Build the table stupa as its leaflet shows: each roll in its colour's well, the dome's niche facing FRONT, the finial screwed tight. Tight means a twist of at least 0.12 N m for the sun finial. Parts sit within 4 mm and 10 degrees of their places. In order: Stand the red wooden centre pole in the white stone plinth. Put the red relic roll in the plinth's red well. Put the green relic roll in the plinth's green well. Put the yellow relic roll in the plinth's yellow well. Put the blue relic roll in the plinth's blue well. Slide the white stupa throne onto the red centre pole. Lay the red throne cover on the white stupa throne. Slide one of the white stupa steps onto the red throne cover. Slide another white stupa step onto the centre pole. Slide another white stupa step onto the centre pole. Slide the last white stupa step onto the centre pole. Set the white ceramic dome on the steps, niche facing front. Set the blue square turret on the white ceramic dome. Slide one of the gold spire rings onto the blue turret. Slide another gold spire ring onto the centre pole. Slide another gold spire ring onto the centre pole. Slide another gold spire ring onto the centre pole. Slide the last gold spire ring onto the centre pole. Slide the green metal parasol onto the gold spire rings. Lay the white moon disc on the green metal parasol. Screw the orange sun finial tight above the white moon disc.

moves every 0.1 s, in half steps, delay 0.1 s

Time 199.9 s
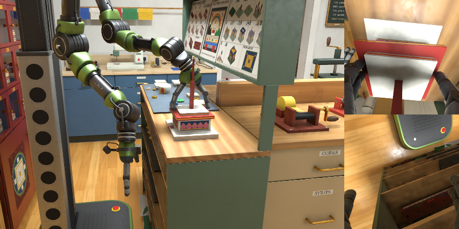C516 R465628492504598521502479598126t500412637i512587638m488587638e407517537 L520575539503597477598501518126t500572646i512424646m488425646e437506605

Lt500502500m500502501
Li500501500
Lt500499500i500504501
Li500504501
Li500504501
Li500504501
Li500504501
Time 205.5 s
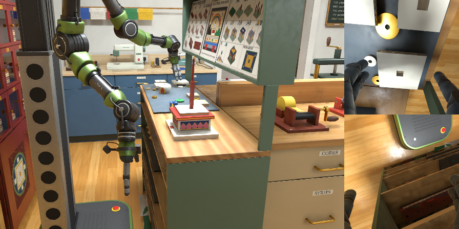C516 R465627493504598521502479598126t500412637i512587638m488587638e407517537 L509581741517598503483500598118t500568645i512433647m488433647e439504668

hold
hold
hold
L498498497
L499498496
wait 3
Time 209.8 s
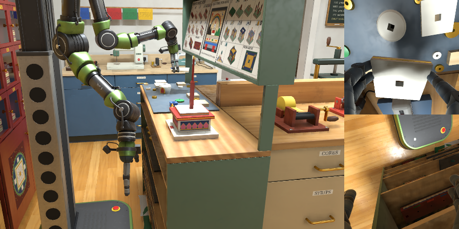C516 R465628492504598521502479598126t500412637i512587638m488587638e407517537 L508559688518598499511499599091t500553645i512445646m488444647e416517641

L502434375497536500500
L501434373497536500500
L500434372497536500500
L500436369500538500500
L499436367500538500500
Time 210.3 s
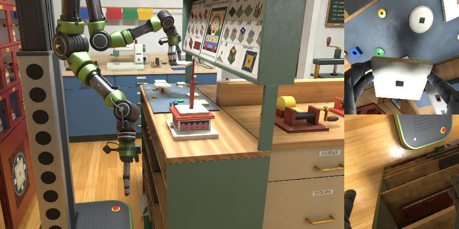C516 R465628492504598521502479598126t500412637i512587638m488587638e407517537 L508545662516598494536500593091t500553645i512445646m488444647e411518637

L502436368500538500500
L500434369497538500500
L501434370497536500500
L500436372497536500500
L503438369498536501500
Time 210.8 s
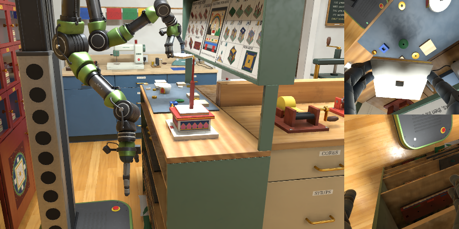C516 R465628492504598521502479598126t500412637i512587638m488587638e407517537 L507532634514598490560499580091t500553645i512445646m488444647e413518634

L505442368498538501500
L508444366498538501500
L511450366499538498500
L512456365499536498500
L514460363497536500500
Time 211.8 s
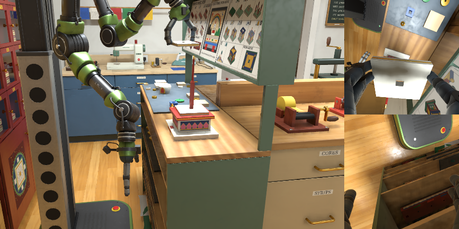C516 R465628492504598521502479598126t500412637i512587638m488587638e407517537 L512514577506599485592500538091t500553645i512445646m488444647e433511616

L521488363499528498500
L520494371497522500500
L520506381497516500500
L518516405
L513526432
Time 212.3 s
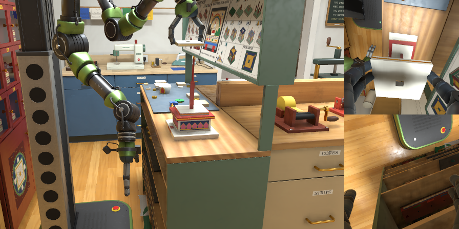C516 R465628492504598521502479598126t500412637i512587638m488587638e407517537 L516512549503599484598500520091t500553645i512445646m488444647e441503602

L509526463
L503518485
L500506497499500498500
hold
hold
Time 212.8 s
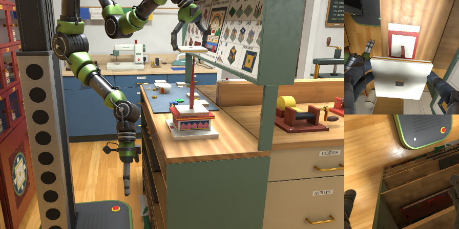C516 R465628492504598521502479598126t500412637i512587638m488587638e407517537 L518517540503599483598500518091t500553645i512445646m488444647e442501598

hold
hold
L496498505
hold
hold
hold
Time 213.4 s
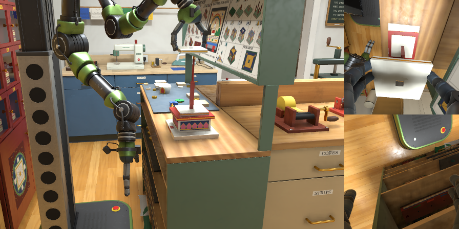C516 R465628492504598521502479598126t500412637i512587638m488587638e407517537 L518517540503599483598500518091t500553645i512445646m488444647e442501598

hold
L506502495494500499500
L515508491489500499500
L515522491
L508540497
L497570500
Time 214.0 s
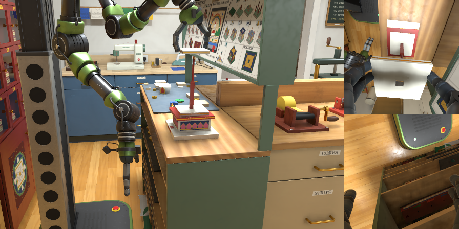C516 R465628492504598521502479598126t500412637i512587638m488587638e407517537 L520519539503598479598500518091t500553645i512445646m488444647e443501599

L494596502
L494610502
L495606504
L495586504
L497564502
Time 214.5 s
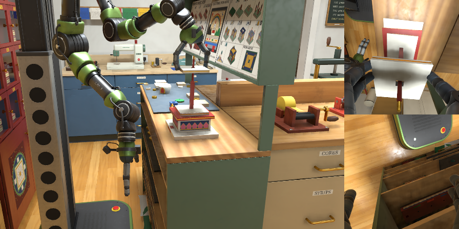C516 R465628492504598521502479598126t500412637i512587638m488587638e407517537 L520537538503598479598501518091t500553645i512445646m488444647e439504603

L496552501
L493554500
L491572502
L491590502
L492600503
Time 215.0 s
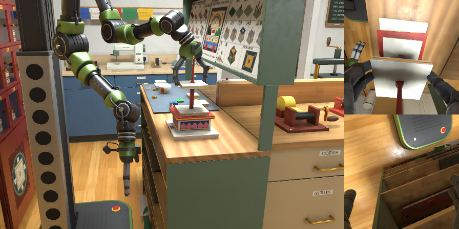C516 R465628492504598521502479598126t500412637i512587638m488587638e407517537 L520551538503598479598501518091t500553645i512445646m488444647e436506604

L494598502
L497578502
L498556501
L498532501
L497516502t500471497i500525499m500524500
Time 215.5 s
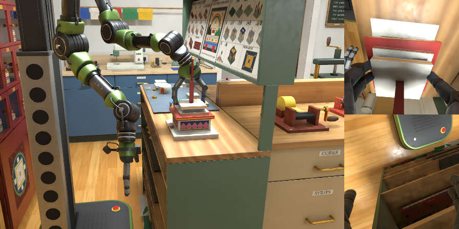C516 R465628492504598521502479598126t500412637i512587638m488587638e407517537 L519569538503598479598501518091t500553645i512445646m488444647e436506605

L497506502t500490500i500509501m500508501
Lt500501500i500499500m500499500
Lt500502500i500498500m500498500
Lt500503500i500496500m500497500
Lt500503500i500495500m500496500
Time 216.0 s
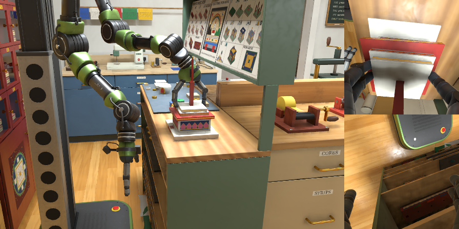C516 R465628492504598521502479598126t500412637i512587638m488587638e407517537 L520572539503598478598501518095t500555645i512444646m488443647e436506604

Lt500514500i500487501m500488500
Lt500512500i500485500m500491500
Lt500509500i500484499m500495500
Li500497500
Li500504501
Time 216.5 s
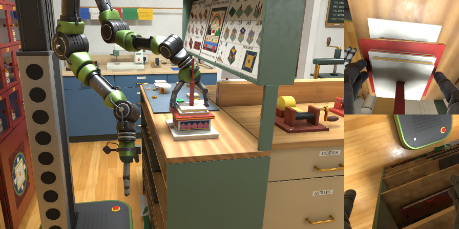C516 R465628492504598521502479598126t500412637i512587638m488587638e407517537 L520573539503598478598501518121t500569645i512428646m488432647e436506605

Li500506501
hold
hold
L491490525m500499500
L485482549
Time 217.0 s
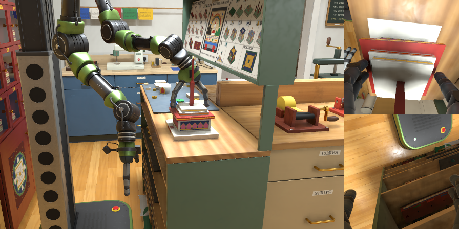C516 R465628492504598521502479598126t500412637i512587638m488587638e407517537 L519572539504598478598500518119t500569645i512433647m488433647e436506605

L476478587
L468476613
L463480632
L462482640
L460488642
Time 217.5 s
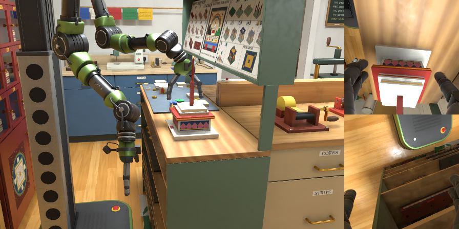C516 R465628492504598521502479598126t500412637i512587638m488587638e407517537 L515568559504598478598500518120t500569645i512433647m488432647e426513617

L459490640
L458496638
L458498638
L456504640
L457506641
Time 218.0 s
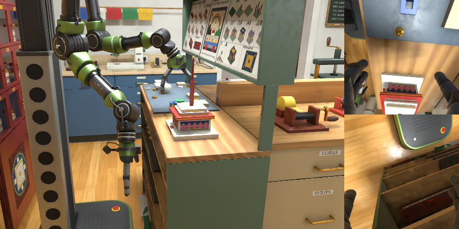C516 R465628492504598521502479598126t500412637i512587638m488587638e407517537 L507567588504597478598500518120t500569645i512433647m488432647e410518631

L457508644
L461506646t500498501
L463504642500492500500t500499501m500501500
L463502639502480499500t500498501i500502500m500503500
L462500638503462500500t500495501i500503501m500504501
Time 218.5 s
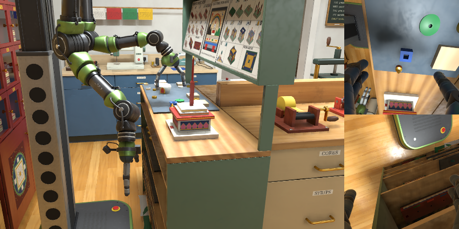C516 R465628492504598521502479598126t500412637i512587638m488587638e407517537 L500568616504597478598501519119t500568646i512433647m488432647e395518636

L460498639503446500500t500498500i500502500m500502500
L459492637504436502500t500495501i500504501m500504501
L461488636504430502500t500486502i500511502m500512502
L462484635504428502500t500500499i500499500m500500499
L464480636504428502500t500491501i500506501m500507501
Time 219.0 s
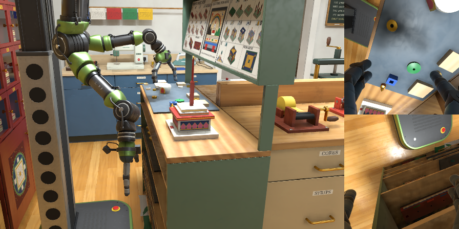C516 R465628492504598521502479598126t500412637i512587638m488587638e407517537 L492567648512598482582501557101t500558648i512440648m488441648e387517633

L465476635504428502500t500505498i500497498m500498498
L466474637504426502500t500496500i500502500m500503500
L468474638504426502500t500486500i500510501m500511501
L466480640502426503500t500500499i500499500m500500499
L464494641502428503500t500507499i500498499m500496499
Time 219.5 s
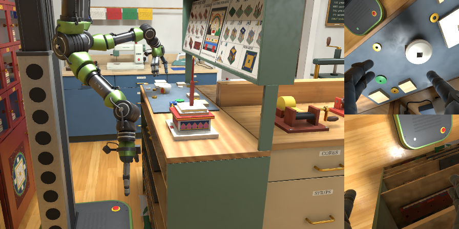C516 R465628492504598521502479598126t500412637i512587638m488587638e407517537 L486562677518598491543501590089t500551647i512444649m488446648e389517630

L466508640502428503500i500494498
L469528634502428503500
L476548627502432503500i500499499
L485568605502446503500
L492580579502464503500
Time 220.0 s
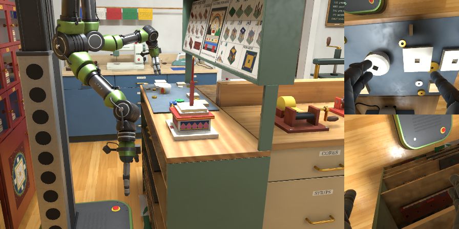C516 R465628492504598521502479598126t500412637i512587638m488587638e407517537 L480566702519598499499502600105t500562646i512439647m488440647e401518635

L498576550504480502500
L501562527
L501536512
hold
hold
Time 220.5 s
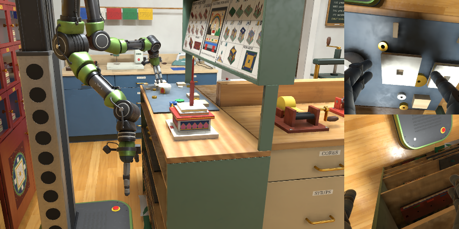C516 R465628493504598521502479598126t500412637i512587638m488587638e407517537 L480580714517598503482500598105t500562646i512440647m488440647e407518640

L499500498500500500500
L499500498
hold
L499508498
L499522496
L498534494
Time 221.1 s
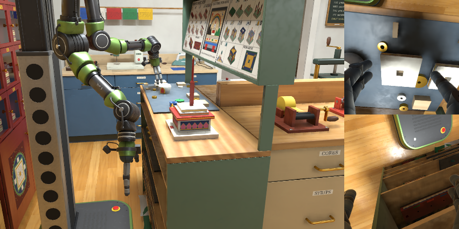C516 R465628492504598521502479598126t500412637i512587638m488587638e407517537 L480582714517598503482500598105t500562646i512440647m488440647e407518640

L498536494
L498530497t500496500i500505500m500505500
L499520498
Li500505500
Lt500496500i500505500m500505500
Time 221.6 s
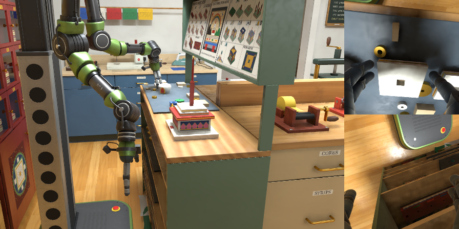C516 R465628492504598521502479598126t500412637i512587638m488587638e407517537 L480588713517598503482500598099t500559646i512443647m488443647e407518640

Lt500496500i500505500m500505500
Li500505500m500505500
Lt500496500i500505500m500505500
Lt500496500i500505500m500505500
Lt500496500i500505500m500505500
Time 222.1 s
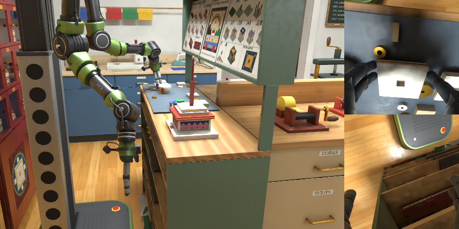C516 R465628492504598521502479598126t500412637i512587638m488587638e407517537 L480588713517598503482500598087t500554646i512450647m488450647e407518640

Lt500496500i500505500m500505500
Lt500496500i500505500m500505500
Lt500494500i500505500m500505500
Lt500479498i500515499m500515499
Lt500466494i500526497m500526497
Lt500463493i500529496m500529496
Lt500462492i500532495m500532495
hold
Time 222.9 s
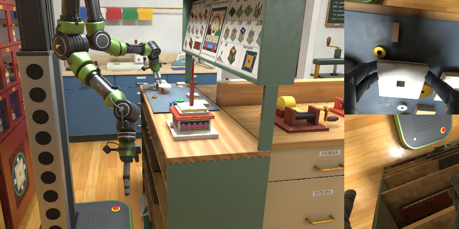C516 R465628492504598521502479598126t500412637i512587638m488587638e407517537 L480588713517598503482500598078t500548645i512454646m488453646e407518640

hold
L499498498
L500498497
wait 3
L497472500
L498446497
L500414493
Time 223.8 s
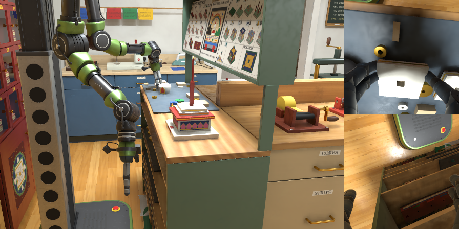C516 R465628492504598521502479598126t500412637i512587638m488587638e407517537 L480588713517598503482500598077t500548645i512454646m488453646e407518640

L503396480
L512396450500502500500
L524408419500506500500
L536426392500512500500
L540438378500518500500
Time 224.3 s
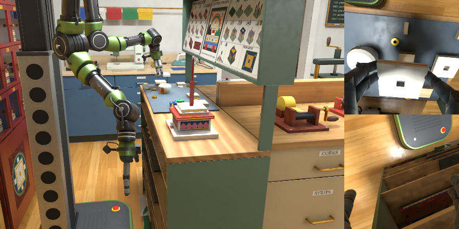C516 R465628493504598521502479598126t500412637i512587638m488587638e407517537 L482569706517598503483500599077t500548645i512454646m488453646e405518637

L542446374497526500500
L541452376497532500500
L539454374497538500500
L538456372499540498500
L539456370499540498500
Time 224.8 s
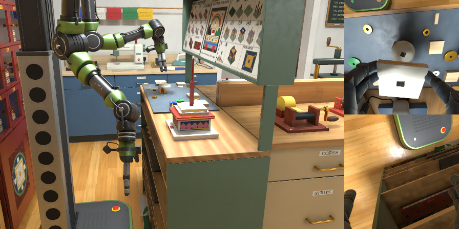C516 R465628492504598521502479598126t500412637i512587638m488587638e407517537 L490557681517598500501500600077t500548645i512454646m488453646e400518635

L537454368498540501500
L532452367498540501500
L530448368497542500500
L527446371499542498500
L525442372499542498500
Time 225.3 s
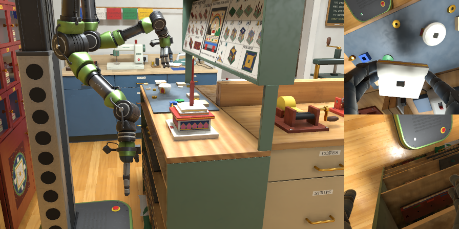C516 R465628492504598521502479598126t500412637i512587638m488587638e407517537 L497549656516599496527499596077t500548645i512454646m488453646e401518635

L525438372499540498500
L525438372497540500500
L528438372497540500500
L528440372498542501500
L527440371498540501500
